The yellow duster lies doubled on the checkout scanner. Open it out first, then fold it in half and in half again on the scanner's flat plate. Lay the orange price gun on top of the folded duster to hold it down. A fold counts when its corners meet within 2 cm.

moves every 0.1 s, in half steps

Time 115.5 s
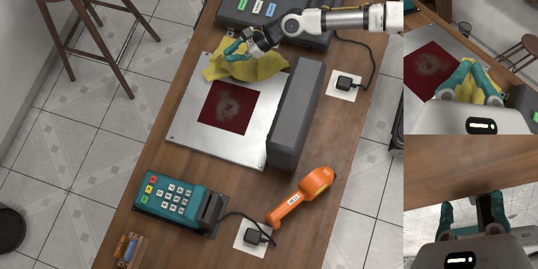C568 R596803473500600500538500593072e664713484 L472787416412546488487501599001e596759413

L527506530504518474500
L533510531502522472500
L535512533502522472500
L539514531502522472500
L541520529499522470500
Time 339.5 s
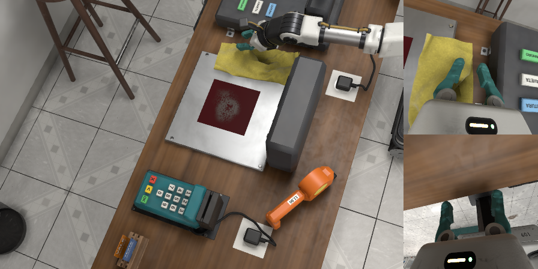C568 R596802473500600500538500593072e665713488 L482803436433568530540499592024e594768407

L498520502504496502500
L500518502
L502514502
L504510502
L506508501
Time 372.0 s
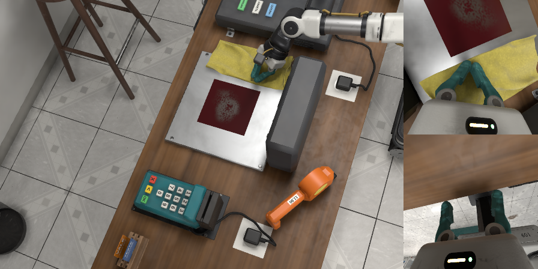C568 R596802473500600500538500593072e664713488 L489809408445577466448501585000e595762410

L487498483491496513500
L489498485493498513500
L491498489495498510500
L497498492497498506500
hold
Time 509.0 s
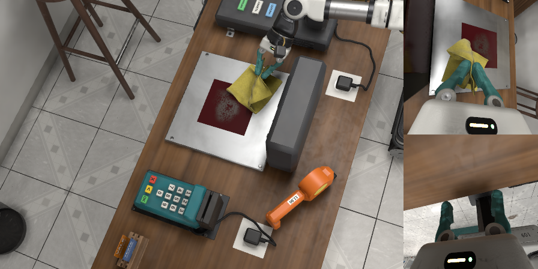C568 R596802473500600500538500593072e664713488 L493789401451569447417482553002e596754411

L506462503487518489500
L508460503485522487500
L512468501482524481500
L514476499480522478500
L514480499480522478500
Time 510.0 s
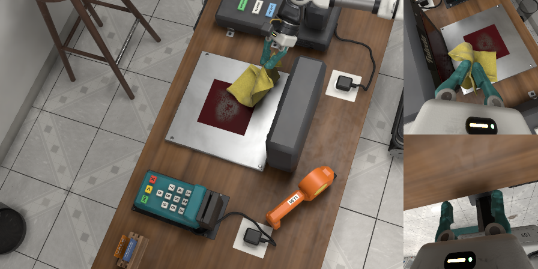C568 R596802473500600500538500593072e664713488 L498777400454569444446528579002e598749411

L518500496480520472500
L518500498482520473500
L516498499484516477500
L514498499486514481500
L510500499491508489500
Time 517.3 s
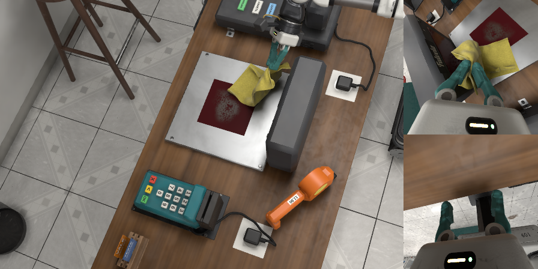C568 R596802473500600500538500593072e664713488 L501778399461569439469552579002e598749412

L506522501498500496500
L504522502498500496500
L498522502500500500500
L494522504503500506500
L488520505505498512500
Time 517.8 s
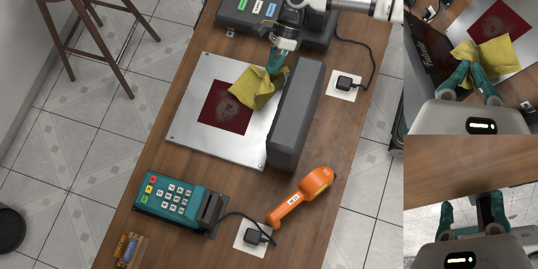C568 R596802473500600500538500593072e664713488 L500785400461569439470553579002e597752413

L486516505507496513500
L487514507507496515500
L489512507507496515500
L496506502
L500500502502498504500
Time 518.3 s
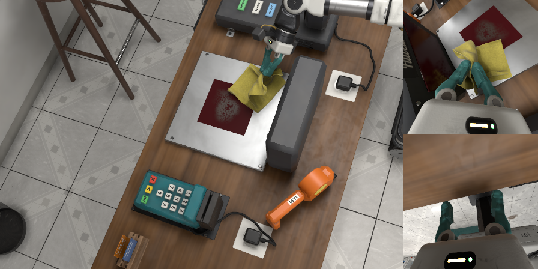C568 R596802473500600500538500593072e664713488 L496789401456568442462544581002e596755413

L504496500500500502500
L504498502
hold
hold
hold
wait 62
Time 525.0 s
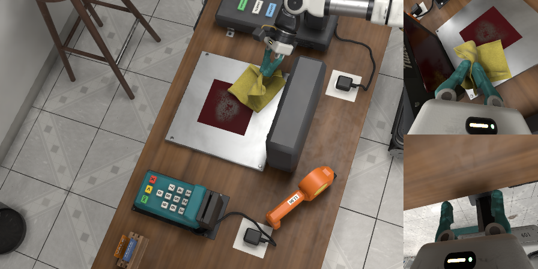C568 R596802473500600500538500593072e664713488 L496789401455568442461544581002e597754412

L498502504504498506500
L493506509509496509500
L487512513511496513500
L485514513513496517500
L485516513513498517500
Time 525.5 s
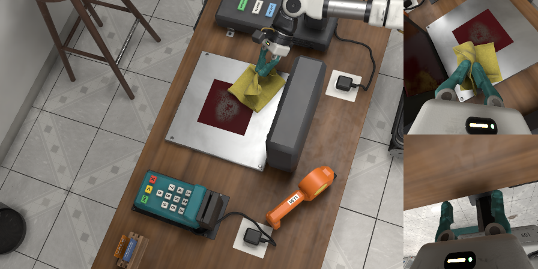C568 R596802473500600500538500593072e664713488 L493792403450568446455532583002e596757413

L487516511513498517500
L487518511513496517500
L487518509513496515500
L489516509511496513500
L493512507507498511500
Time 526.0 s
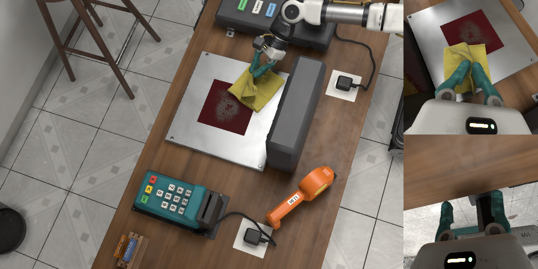C568 R596802473500600500538500593072e664713488 L489797406443567452449517584002e595759413

L498506504503498508500
hold
L504498502
hold
hold
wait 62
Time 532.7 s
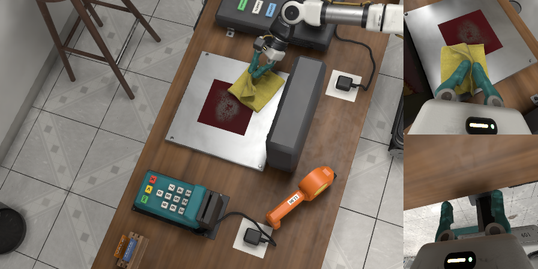C568 R596802473500600500538500593072e664713488 L488798406442566452448516584002e595759413

hold
hold
L498504504504500504500
L495510506507500509500
L491516509507500511500
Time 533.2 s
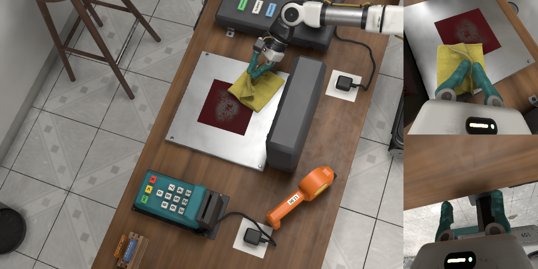C568 R596802473500600500538500593072e664713488 L487799407440565454447511584002e595760413

L491516509509498513500
L493516511509498511500
L495514506507498509500
L498508504504498506500
hold
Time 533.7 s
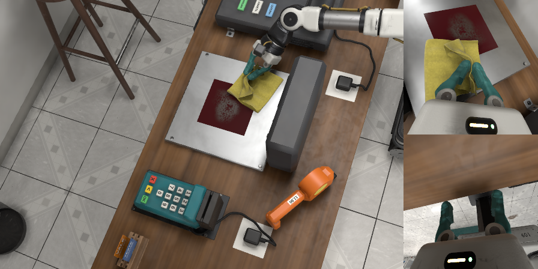C568 R596802473500600500538500593072e664713488 L485803408436563456445502583002e595763413

L504496502500500502500
hold
hold
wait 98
L508492497498498498500
L509484493
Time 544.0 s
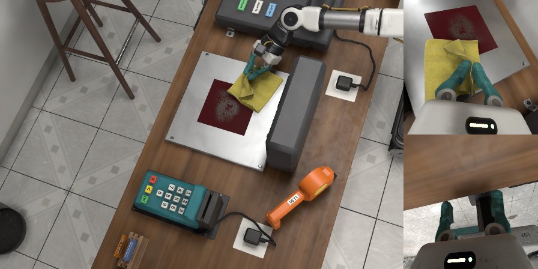C568 R596802473500600500538500593072e664713488 L485803408436563456445502583002e595762413

L511478491496498496500
L513478489496496496500
L511480489496494498500
L507484489498492504500
L501494492501490510500
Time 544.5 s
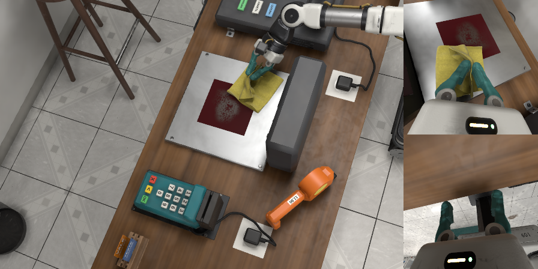C568 R596802473500600500538500593072e664713488 L487799405439563452441505581002e595760412

L497506494505490514500
L494514501509492513500
L495516506509496511500
L495516510509498509500
L497514508509500507500
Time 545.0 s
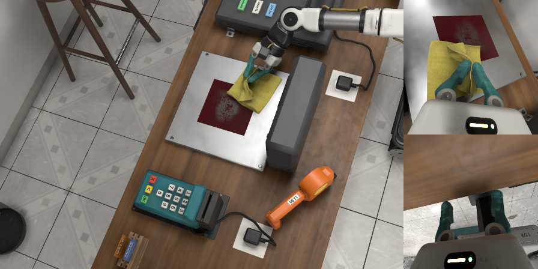C568 R596802473500600500538500593072e664713488 L485802405436560452437494577002e595763413

Le501502506
L502500502
L504496502500500502500
hold
hold
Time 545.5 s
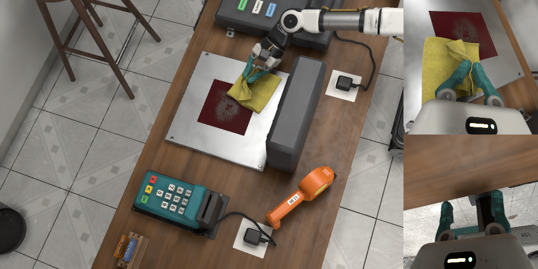C568 R596802473500600500538500593072e664713488 L484803406434559454437491577002e595763413

hold
hold
hold
hold
hold
hold
hold
L504496502
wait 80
L504498502500500500520
hold
hold
L502496500
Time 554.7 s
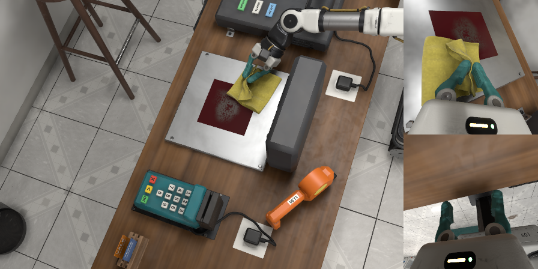C568 R596802473500600500538500593072e664713488 L484804406434560454437491577007e595763413

L502498500498502500500
hold
L502498502
L502498502500502502500
hold
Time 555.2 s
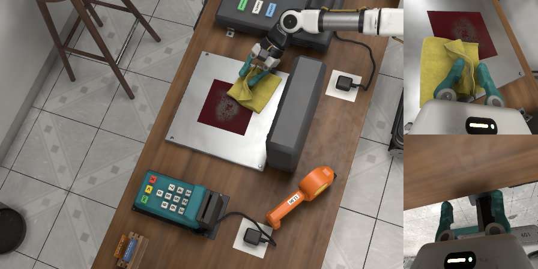C568 R596802473500600500538500593072e664713488 L483804406434559454438491578022e595763414

hold
hold
L506484501500500498500
L510470501498500496500
L516464497497500492500
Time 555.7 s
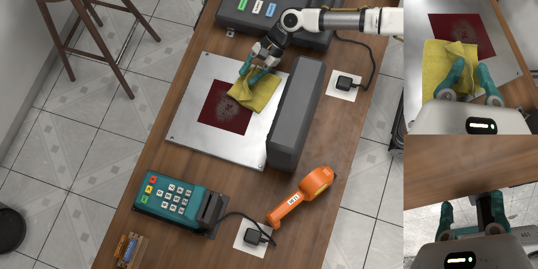C568 R596802473500600500538500593072e664713488 L484802406434559454438492578022e595761413

L519468490497498488500
L527478484499496484500
L529488484498494482500
L523492488499496486500
hold
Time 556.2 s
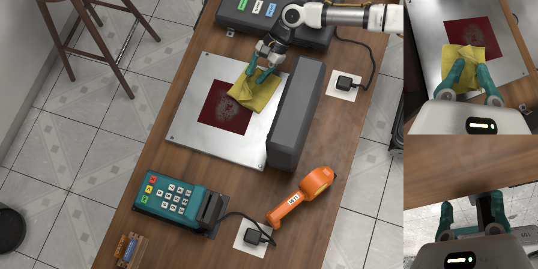C568 R596802473500600500538500593072e664713488 L489797403443566451436501577022e596758412

L506498499
hold
hold
L506502499500498500478
L508508497500498498500
L510512495500498496500
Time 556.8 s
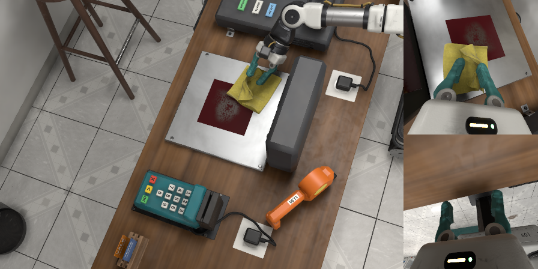C568 R596802473500600500538500593072e664713488 L489798402444567451435502576022e596758412

L510512495502498496500
L510512497502498496500
L508514497502500496500
L506518499
L506520499502500498500
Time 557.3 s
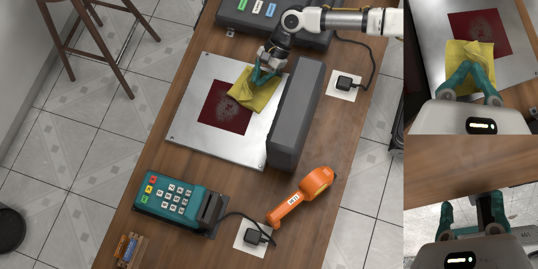C568 R596802473500600500538500593072e664713488 L490802401447569451435503576000e595760411

L506522501504500498500
L502520500504502500500
L492512499500506504500
L484504497495512508500
L478498498493514511500
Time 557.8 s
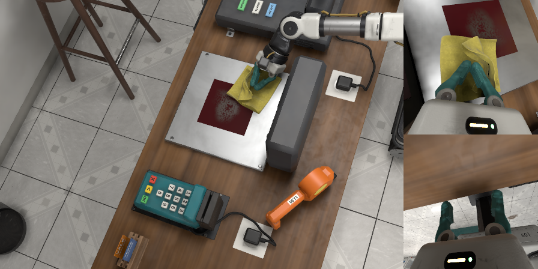C568 R596802473500600500538500593072e664713488 L488807401444569454438502578000e595763411

L474496498491516513500
L472494498491516515500
L474492500489516517500
L474488500490516519500
L472486502490516521500
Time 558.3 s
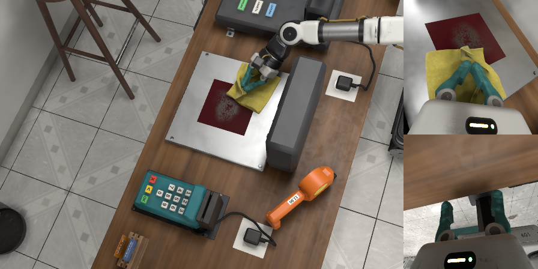C568 R596802473500600500538500593072e664713488 L481806400430557457449502586000e594765410

L474486504490514523500
L474484506490514525500
L477482508490512525500
L481482508492512523500
L489488507495508514500
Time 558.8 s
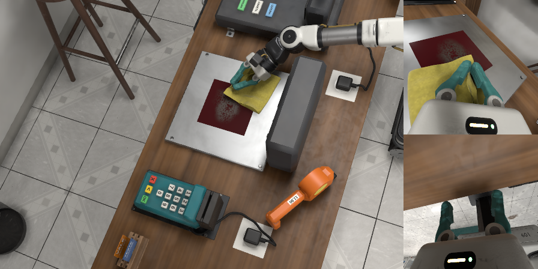C568 R596802473500600500538500593072e664713488 L474803402416539462458500591000e594767411

hold
hold
hold
hold
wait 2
L506494499
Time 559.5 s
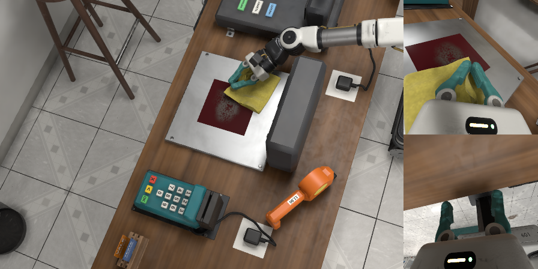C568 R596802473500600500538500593072e664713488 L473803402415537463460500592000e594768411

hold
hold
L504500502
hold
hold
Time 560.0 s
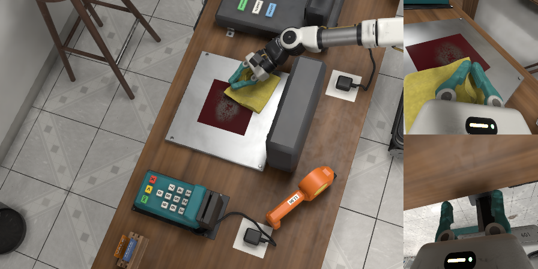C568 R596802473500600500538500593072e664713488 L473803402415537463460500592000e594768411

hold
L506484501
L508472503502498498500
L510458503506498496500
L514452503507496493500
L524460504511494487500
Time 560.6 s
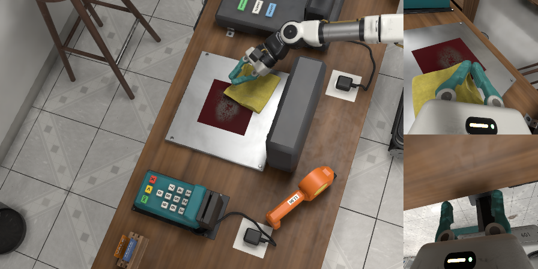C568 R596802473500600500538500593072e664713488 L474796402416540463458498591000e595762410

L533474507512490479500
L541482509514488475500
L545486508516488473500
L547486510516488471500
L547490510518486470500
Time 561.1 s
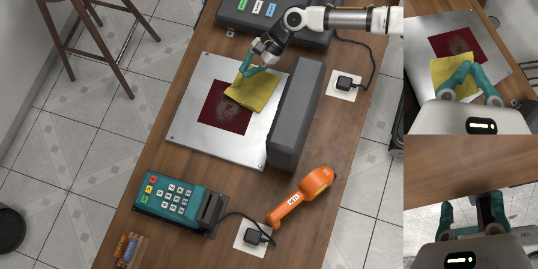C568 R596802473500600500538500593072e664713488 L483791404430561462450497586000e597754408

L549496512518484472500
L549504512516482475500
L543506510512484479500
L533506509511486485500
L523504506
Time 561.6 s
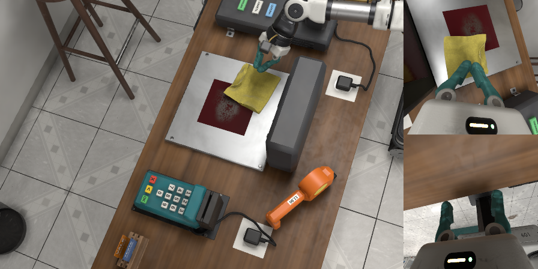C568 R596802473500600500538500593072e664713488 L493791407449577463438497579000e597753409

L512502503502496496500
hold
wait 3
L504498500
hold
hold
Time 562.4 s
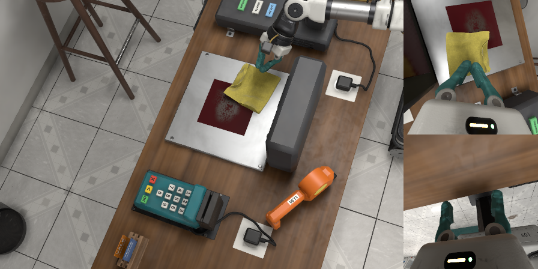C568 R596802473500600500538500593072e664713488 L494792407451578462437498577000e597753410

L504498500
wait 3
L497512494496502502500
L493526489490504503500
L491536485486504503500
L491534487486506503500
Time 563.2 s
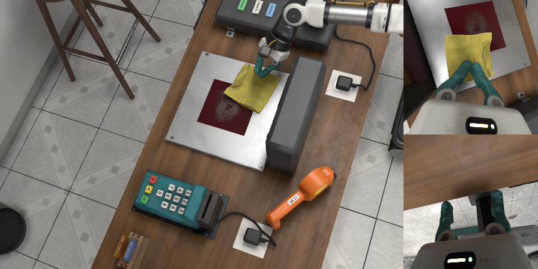C568 R596802473500600500538500593072e664713488 L492797405449576459438501579000e596756410

L491532489490504503500
L495528492494502503500
L498526496498502502500
L500522498
L502516500
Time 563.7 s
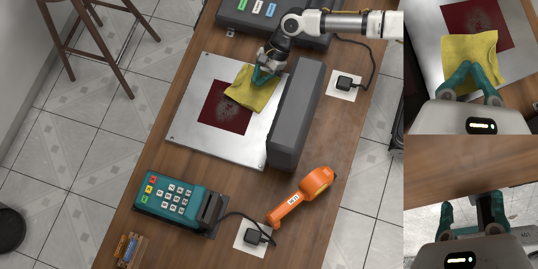C568 R596802473500600500538500593072e664713488 L490805403447573457440504580000e595761410

L502510502
L504506500
L504504500
L504504500
L504502502
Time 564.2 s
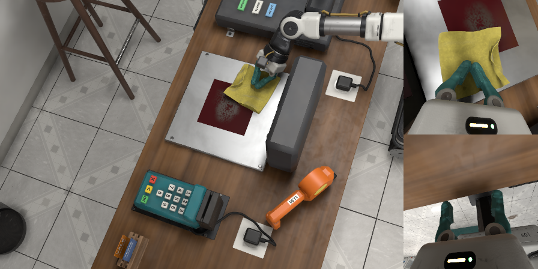C568 R596802473500600500538500593072e664713488 L490808402447573457440504580000e595762410

L504500502
hold
hold
L504498502
hold
L504500502
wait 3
L496500504502504504500
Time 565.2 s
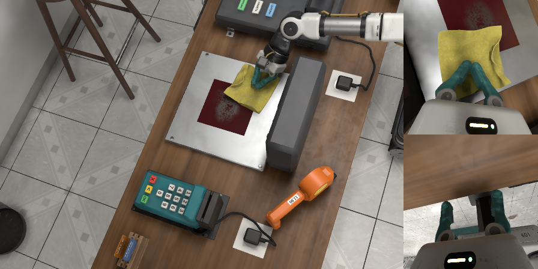C568 R596802473500600500538500593072e664713488 L490808403447573457440504580000e595763410

L491500507503508506500
L485498509503510508500
L483500511503510510500
L483500511503510510500
L485500511503512510500
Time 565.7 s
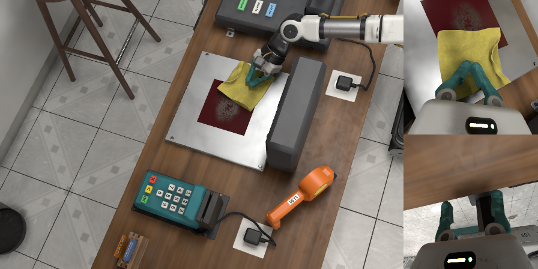C568 R596802473500600500538500593072e664713488 L485808405438570464447497585000e595764410

L483500511501512510500
L483500511499512510500
L483500511499514510500
L487500511499514508500
L493500507
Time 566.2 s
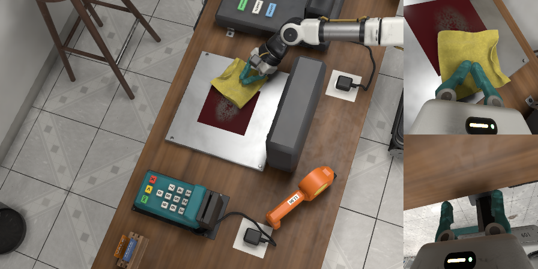C568 R596802473500600500538500593072e664713488 L481808407430565470457494590000e594765409

hold
L500500502500502502500
L502500502
hold
hold
hold
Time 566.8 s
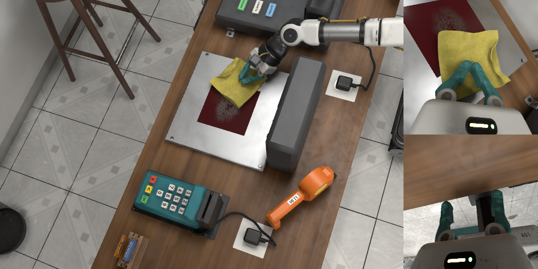C568 R596802473500600500538500593072e664713488 L480808408429564471458494590000e594765409

L502490500498500500500
L502482496496498502500
L501478490497494506500
L502480482497490510500
L502488478497486510500
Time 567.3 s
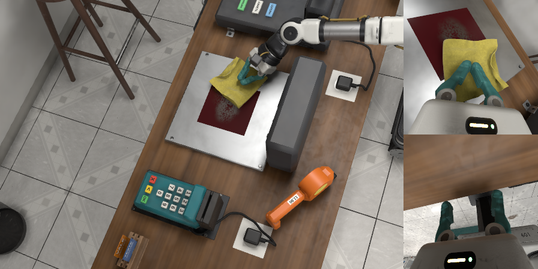C568 R596802473500600500538500593072e664713488 L480805405427560466454494588000e595763409

L504496478495484508500
L507502485496486504500
L509504489498490502500
L511506493500494498500
L513506493500494498500
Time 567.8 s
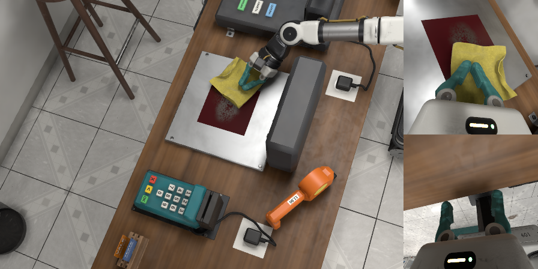C568 R596802473500600500538500593072e664713488 L481806401430558458446494584000e594765410

L513506493500494498500
L513502491498494496500
L513500491498494496500
L513498493498494496500
L513498491498494496500
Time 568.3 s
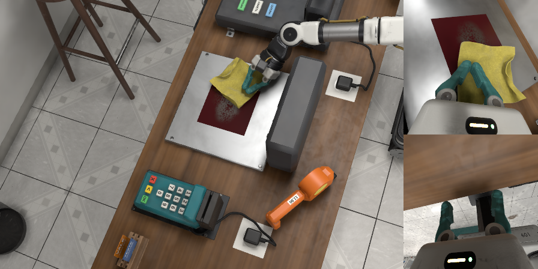C568 R596802473500600500538500593072e664713488 L483807399434559454441497581000e594764410

L513498493498494496500
L510498495
L508496499500498498500
hold
hold
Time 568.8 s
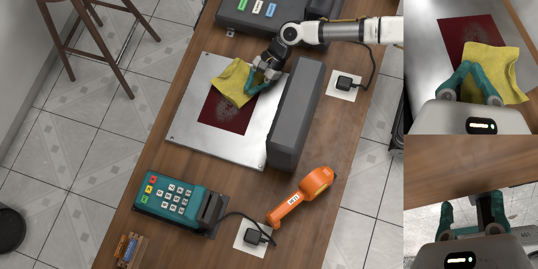C568 R596802473500600500538500593072e664713488 L484807398436560452439499579000e594764410

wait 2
L502486502
L502476504500504500500
L497476514500510500500
L492480525502516500500
L485488541502524502500
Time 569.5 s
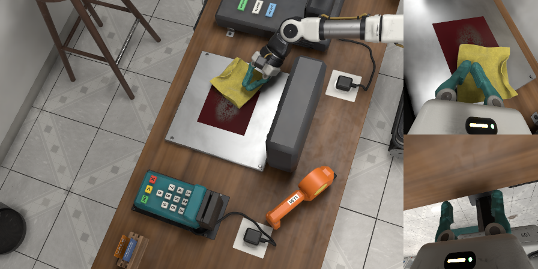C568 R596802473500600500538500593072e664713488 L483804400434561456444499583000e595763410

L480492548502530504500
L480500546501530506500
L483506536501526506500
L488512523497520506500
L493516513494514504500
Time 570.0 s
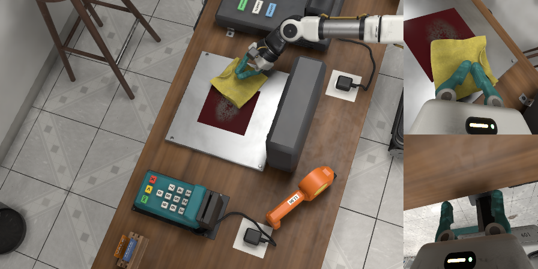C568 R596802473500600500538500593072e664713488 L478804410423558472464497593000e594764410

L497514508
L500506504
L504504502500500502500
L504504500
L504504500
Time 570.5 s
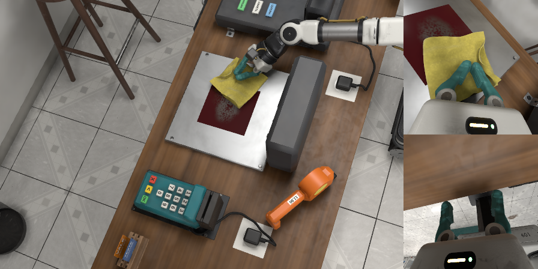C568 R596802473500600500538500593072e664713488 L477807411422556473467498594000e594766411

L504504502
hold
hold
L512502497499498494500
L520502494501494488500
